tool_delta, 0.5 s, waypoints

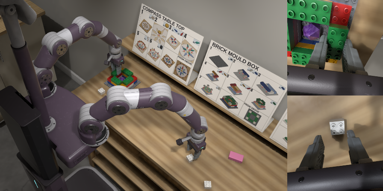R 272 1376 853, 1 100 0, -50 0 87, 44. L -135 1376 1418, 0 100 -1, -75 1 66, 30. Base. Camera 1448, 2 75 66, 100 -2 0

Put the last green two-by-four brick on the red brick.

L500500504500500500470 B500500500
